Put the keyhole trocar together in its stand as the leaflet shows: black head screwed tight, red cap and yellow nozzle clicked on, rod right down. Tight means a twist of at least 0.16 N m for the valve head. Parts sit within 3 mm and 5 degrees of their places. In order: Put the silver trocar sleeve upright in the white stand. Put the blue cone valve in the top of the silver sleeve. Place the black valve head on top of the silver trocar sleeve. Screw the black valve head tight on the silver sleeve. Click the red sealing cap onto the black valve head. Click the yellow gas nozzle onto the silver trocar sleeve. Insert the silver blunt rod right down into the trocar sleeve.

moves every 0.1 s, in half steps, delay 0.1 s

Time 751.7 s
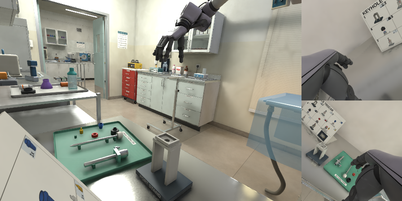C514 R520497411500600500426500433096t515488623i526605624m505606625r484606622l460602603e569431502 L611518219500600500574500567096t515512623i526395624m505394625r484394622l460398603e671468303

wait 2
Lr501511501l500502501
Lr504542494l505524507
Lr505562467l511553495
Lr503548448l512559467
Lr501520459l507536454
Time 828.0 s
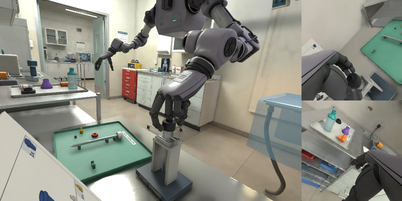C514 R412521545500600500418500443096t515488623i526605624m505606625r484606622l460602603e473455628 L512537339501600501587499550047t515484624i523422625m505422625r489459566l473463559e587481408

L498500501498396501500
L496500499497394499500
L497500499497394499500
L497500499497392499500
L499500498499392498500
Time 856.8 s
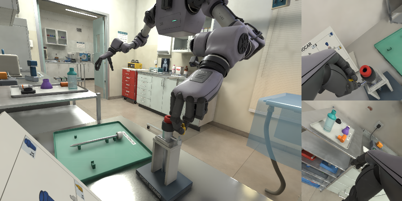C514 R412521545500600500418500443096t515488623i526605624m505606625r484606622l460602603e473455628 L518535331497600502578501562002t515462624i521447625m505442625r488457556l472460551e591478407

hold
hold
L496504501501500504500
L494510502503500508500
L497512503502500506500i499511495m500516491
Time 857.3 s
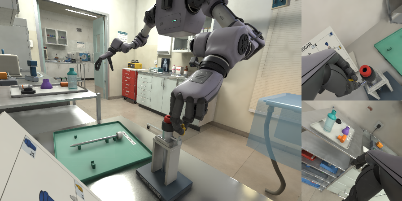C514 R412521545500600500418500443096t515488623i526605624m505606625r484606622l460602603e473455628 L517536332496600503578502562002t515462624i521447625m505442625r488457556l472460551e591478407

L498510501503500503500
L504510499507500506500
L505510496512500509500
L504514499512500509500
L501518504507500506500
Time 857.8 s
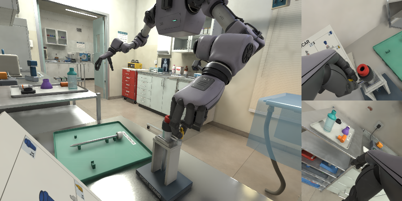C514 R412521545500600500418500443096t515488623i526605624m505606625r484606622l460602603e473455628 L517539332490599508578503562002t515462624i521448625m505441625r488457556l472460551e590478406

L501524508503500503500
L500528513
L500528513
L502528516
Lt503473487i499509496m500513495
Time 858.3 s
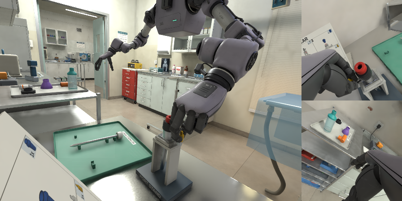C514 R412521545500600500418500443096t515488623i526605624m505606625r484606622l460602603e473455628 L517541332487599510578504562000t515462624i521451623m505442624r488457556l472460551e590478406

Lt503475489m500515494
hold
Lt503477489m500517492
L501512508t502482493i500505498m500513495
L499500503501500497500t501494498i500502500m500505499
L499488496496500495500t501500500i500499500m500499500
